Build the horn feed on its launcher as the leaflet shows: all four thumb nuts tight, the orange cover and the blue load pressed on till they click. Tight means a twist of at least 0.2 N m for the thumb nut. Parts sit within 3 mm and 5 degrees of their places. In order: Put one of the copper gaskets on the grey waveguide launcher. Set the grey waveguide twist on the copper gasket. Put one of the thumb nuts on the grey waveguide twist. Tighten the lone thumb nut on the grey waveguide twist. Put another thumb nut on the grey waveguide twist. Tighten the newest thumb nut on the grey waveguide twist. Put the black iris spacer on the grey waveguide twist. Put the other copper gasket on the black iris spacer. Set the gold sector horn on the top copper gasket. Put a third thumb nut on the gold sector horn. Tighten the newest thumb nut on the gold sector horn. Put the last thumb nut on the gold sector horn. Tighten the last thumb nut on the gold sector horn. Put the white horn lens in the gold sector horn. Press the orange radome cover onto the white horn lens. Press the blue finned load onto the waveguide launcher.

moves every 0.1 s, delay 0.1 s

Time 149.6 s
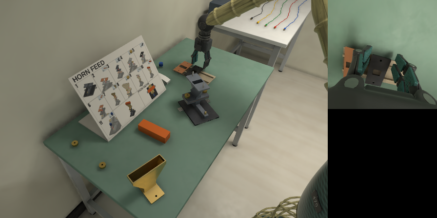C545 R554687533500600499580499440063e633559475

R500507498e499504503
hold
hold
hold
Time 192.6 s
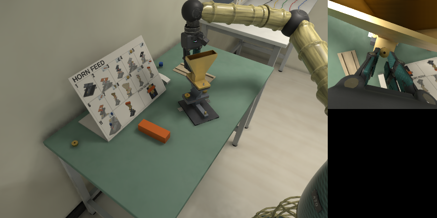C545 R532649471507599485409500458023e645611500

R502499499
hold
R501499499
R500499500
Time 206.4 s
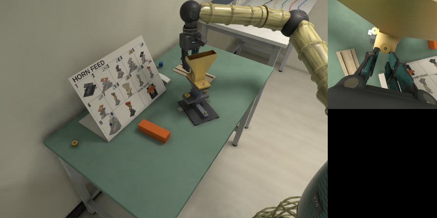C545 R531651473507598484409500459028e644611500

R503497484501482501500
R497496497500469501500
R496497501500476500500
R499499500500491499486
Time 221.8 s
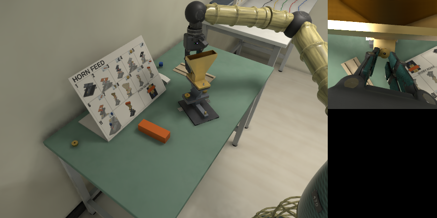C545 R533651471504599483403500475028e648612500

R506500492500482500500
R501500504500489500500e496502500
R494500517
R490500515
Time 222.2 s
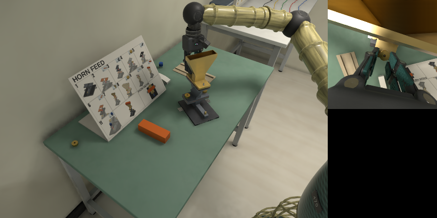C545 R533651472507598484409499458028e646612500

R490500503
R498499486
R508498476
R512498479
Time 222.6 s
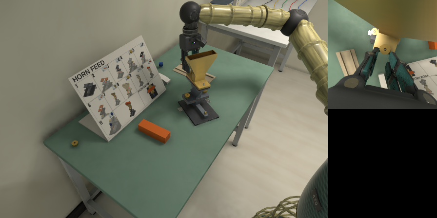C545 R533652470507598484409500458028e645611500

R509498492
R500499510500500500500
R494499521
R490500517
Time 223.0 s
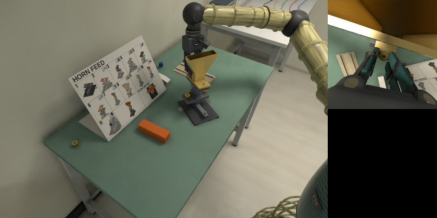C545 R532651471507599485409500458028e646611500

R491502505
R499502489
R507500477
R512499479
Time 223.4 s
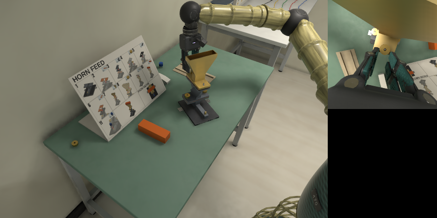C545 R532652470507598484409499458028e645610500

R510498492
R501497509
R494498519
R490499516
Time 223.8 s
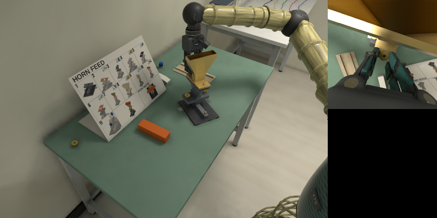C545 R532651471507599485409500458028e646611500

R490502505
R499503491
R504502481500498501500
R502499486501482501500e497501500
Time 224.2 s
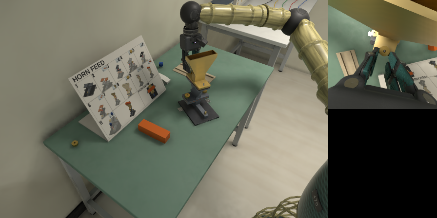C545 R532652470507598484410500457028e645610500

R497496497501468500500e489498499
R494497499500476500500e492497499
R498498498500491500485
hold
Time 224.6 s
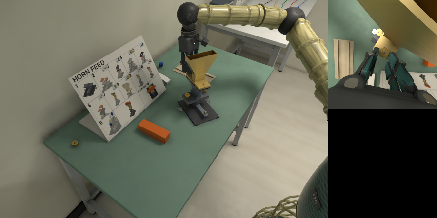C545 R531651470512599488428500431027e641608499

hold
hold
hold
hold
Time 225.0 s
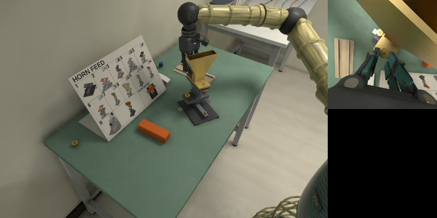C545 R531651470512599488428500430024e641608499

R501500500499509500500
R502500501499515500500
R502500500500512500500
hold
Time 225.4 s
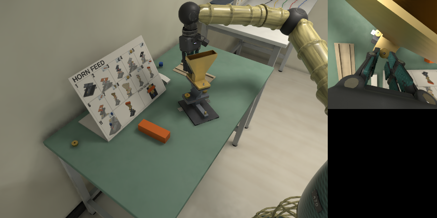C545 R532651470510599486420500440024e643610499

R500500499
hold
R500500499500502500514
R500500499500502500510
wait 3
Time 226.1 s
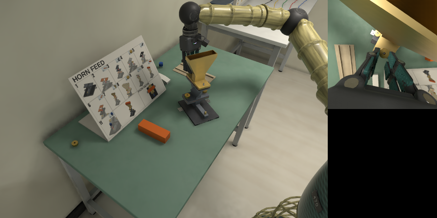C545 R532651470510599486419500441025e643610499

R500499499
hold
R500499499500500500500
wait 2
R500484500
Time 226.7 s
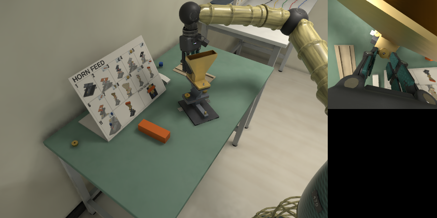C545 R532651470510599486419500442034e643610499

R499466499
R495451497500504500500
R488445495500509500500
R474449492500519500500e476470489
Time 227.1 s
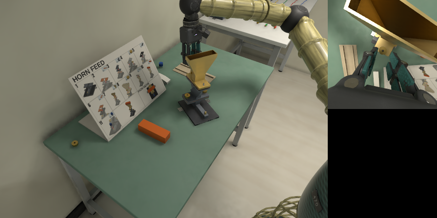C545 R530635470509598485416500445034e640601497

R461461488500528500504e469469486
R453478486500534500500e467471485
R450490484500536500497e466474484
R449497483500537500500e466476483
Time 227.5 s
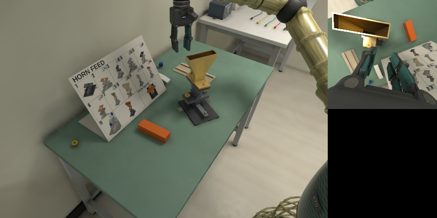C545 R513621465503598483401500484038e626589491

R449500482500538500500e466479482
R449501481501538501500e466480481
R449501480501538501500e465481479
R449501478500538501500
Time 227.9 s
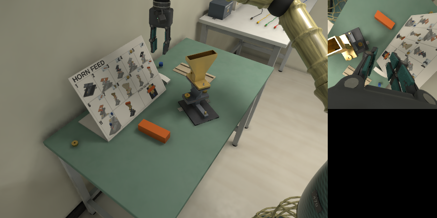C545 R491620457494599484408500539035e611579482

R450502475500538501505
R451501472501538501500
R452500468501538501500e462481467
R454500463500537501500e461482464
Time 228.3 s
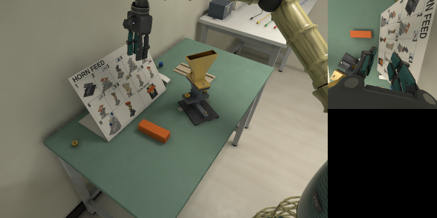C545 R470621446487599491443500582040e594570468

R455502460500537501500e460483460
R456501457501537501500e459483455
R457501454501537501500e458485450
R457501453500537501503e457488445
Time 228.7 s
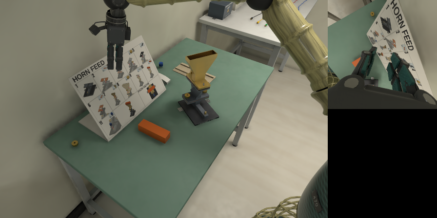C545 R451621429484599499495500600040e576563448

R457502454500537501500e456494442
R456502455501536501500e454501438
R456504456501536500497e453509435
R457511457500535500500e453519435
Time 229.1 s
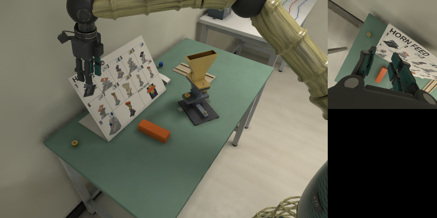C545 R432621409486599508547499588042e557564421

R458520459500533501500e455529438
R465534467501527501500e461536450
R473547475501521501500
R484557487501512501500
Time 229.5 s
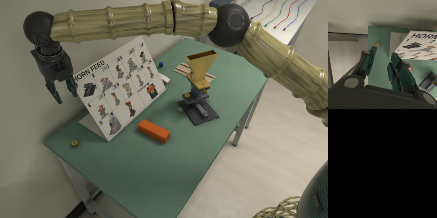C545 R416631393491599514581499559040e540578399

R493562495500505501500
R499563500e494518511
R500563500e494520512
R500560500500500500500e494520509
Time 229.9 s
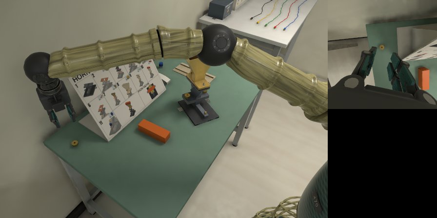C545 R413657390491599514585500552040e536587401

R501554500e494519505
R501542501e495516504
R500531500e496514503
R500515500
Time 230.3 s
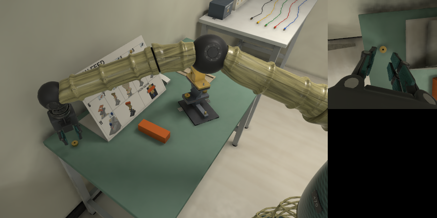C545 R413679390492599515585500552040e534594402

hold
R500499500
hold
hold
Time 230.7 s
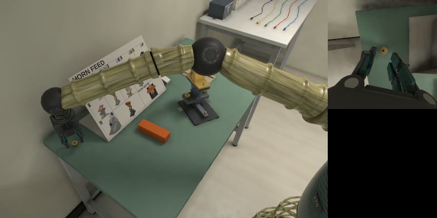C545 R413681390491599514585500552040e533595402

hold
R501505500
R501512499
R501519499500499500500
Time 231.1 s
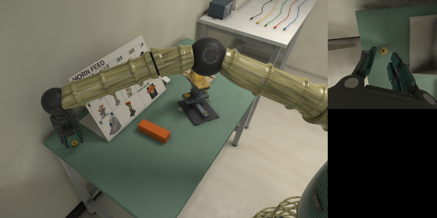C545 R414683390491599514585500552040e533596403

R501519499
R501515500
R501509500
hold
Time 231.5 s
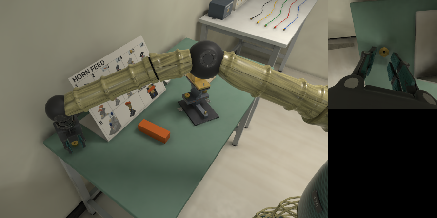C545 R414690390491599514585500553040e532598403

R500500500
R500500500500500500474
R500500499
hold
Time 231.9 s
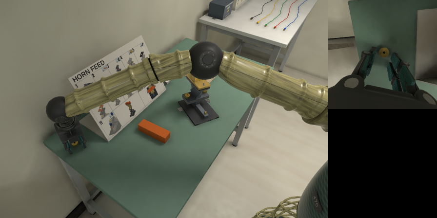C545 R414691390491599514585500553032e532599403

hold
hold
hold
R500484500
R500466500
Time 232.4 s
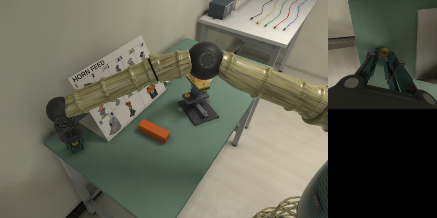C545 R414690390491599514585500553023e533598403

R501449500e507478500
R501442499e508478500
R503439500e510475499
R508439501e512471500
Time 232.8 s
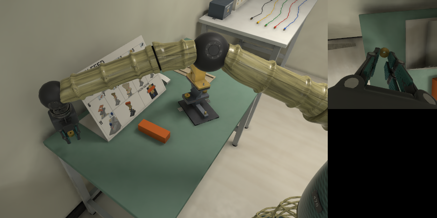C545 R414668390491599514585500553023e536587403

R520443502e520461509
R534452504500501500500e529454520
R547466507500502500500e538451529
R556480508e543453532
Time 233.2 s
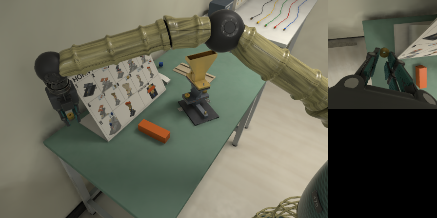C545 R425646392490598515585501552023e549568410

R561491508500501499500e545459533
R563497508500502498500e544465532
R563499507499502498500e544470529
R562499508499502499500e545473527
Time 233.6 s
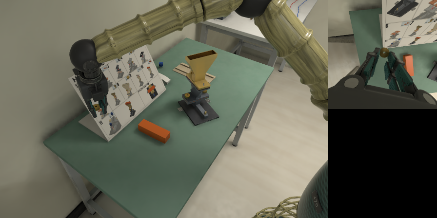C545 R450642395490598515586500551023e569551424

R562499509500502499500e545476526
R562499511500502498500e545479526
R562500514500502498500e546483526
R560500518500502499500e548486527
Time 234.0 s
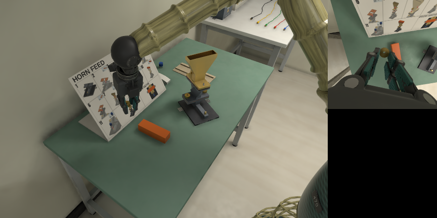C545 R477641399491598515587501549023e589541436

R559499523500502499500e549490528
R557499526e550494529
R555501530500502498500e551498529
R553501533500502499500e552502529
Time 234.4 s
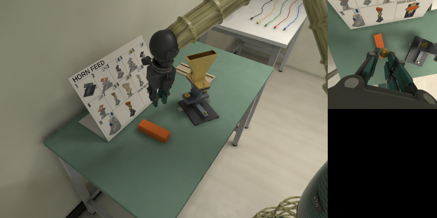C545 R502641410491598515588501547023e611538448

R552500535500502499500e554505530
R551500534500502499500e554508528
R544500529e546510523
R536500524e538510518
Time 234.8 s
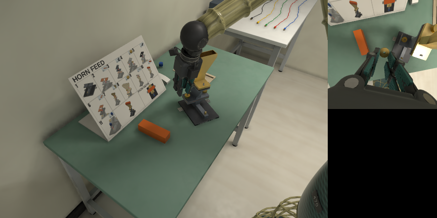C545 R524641424491599515590501544023e635542461

R531500521501501499500e534517522
R528501519501502499500e529537537
R524501517e523554546
R521502516e518560545
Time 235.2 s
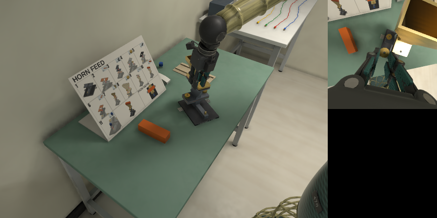C545 R537640433492598516590501543023e648557476

R520501514e516559539
R521500513500501499500e515557533
R522500514e514560529
R518501513e511550522
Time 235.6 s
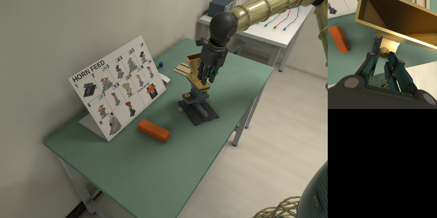C545 R546640440492599515591501542023e656583491

R509501507e504525510
hold
hold
hold
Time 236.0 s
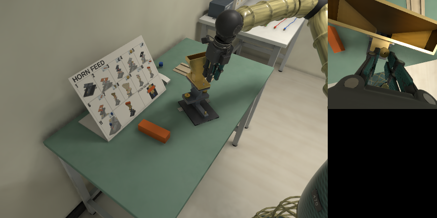C545 R549641443493599515591500542023e657589494

hold
hold
hold
hold
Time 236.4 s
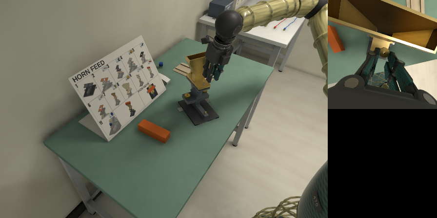C545 R549641443493599515591500542023e657589494

hold
R496507496e493503501
R492513493e485507502
R493514494e488509503
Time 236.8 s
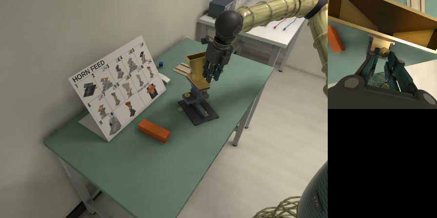C545 R548643441493599515591500542023e654590494

R497509496e494509503
R500504498e497507502
Re499504501
hold
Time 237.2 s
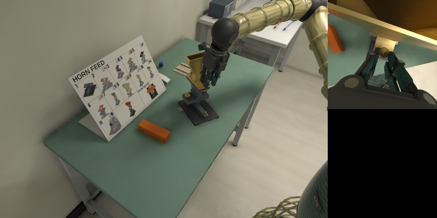C545 R547646440493599515591500542023e652593495

hold
R500500500
R499502501
R498503501e496505501
